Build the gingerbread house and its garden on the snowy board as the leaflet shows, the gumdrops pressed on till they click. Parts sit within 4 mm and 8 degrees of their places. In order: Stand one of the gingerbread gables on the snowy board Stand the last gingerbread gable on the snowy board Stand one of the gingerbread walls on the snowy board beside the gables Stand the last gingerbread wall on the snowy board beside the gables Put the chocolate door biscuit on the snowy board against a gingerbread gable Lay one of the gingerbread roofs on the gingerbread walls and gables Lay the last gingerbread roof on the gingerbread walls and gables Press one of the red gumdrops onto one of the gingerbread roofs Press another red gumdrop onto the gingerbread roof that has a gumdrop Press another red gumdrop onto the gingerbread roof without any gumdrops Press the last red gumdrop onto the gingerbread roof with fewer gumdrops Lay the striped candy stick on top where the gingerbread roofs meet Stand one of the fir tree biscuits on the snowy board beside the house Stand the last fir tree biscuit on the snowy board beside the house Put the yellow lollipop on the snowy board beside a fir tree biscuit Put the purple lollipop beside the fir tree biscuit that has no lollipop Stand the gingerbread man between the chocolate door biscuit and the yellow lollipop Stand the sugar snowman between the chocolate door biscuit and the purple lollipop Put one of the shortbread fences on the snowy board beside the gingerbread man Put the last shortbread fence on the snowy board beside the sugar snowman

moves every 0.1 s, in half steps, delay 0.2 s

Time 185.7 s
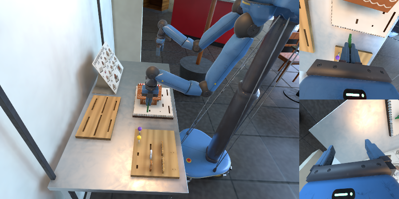C540 R531658600500600500467500405094e600625569 L511677454497600503600503502007e590638449

L508534537
L504530516
L502524504
L502518499
L501510497
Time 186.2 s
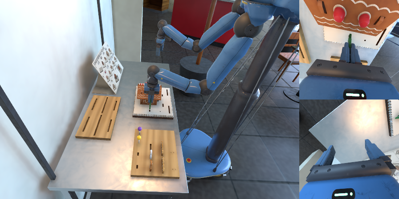C540 R531659600500600500467500405094e600625569 L514686469500600500600500500007e592638452

hold
hold
hold
L500500500
L500504500
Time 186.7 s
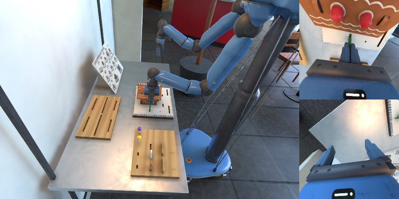C540 R531658600500600500467500405094e600625569 L514689469500600500600500500007e592638452

L500508500499502498500
L500510500
L500510500500500500500
L500510500
L500510500
